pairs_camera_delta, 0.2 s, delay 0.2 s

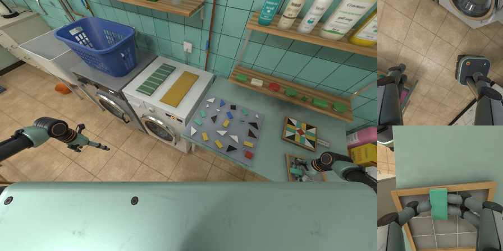R 620 269 733, 0 50 87, 28 -83 48, 25, tips 0 -23 129, 12 19 130, -12 19 130. L -511 124 671, 0 50 87, 100 0 0, 126, tips 0 75 145, 12 -74 147, -12 -74 147. Base. Camera 801, 0 -50 -87

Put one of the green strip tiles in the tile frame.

R: position x=+16 y=+15 z=-9 rotation rx=+0.0 ry=-0.8 rz=-1.4 grip=-15 thumb thumb_x=+0 thumb_y=+3 thumb_z=-1 index index_x=+0 index_y=-3 index_z=-1 middle middle_x=+0 middle_y=-3 middle_z=-1 | L: position x=+0 y=+0 z=+0 | base forward=+0 left=+0 turn_left=+0.0
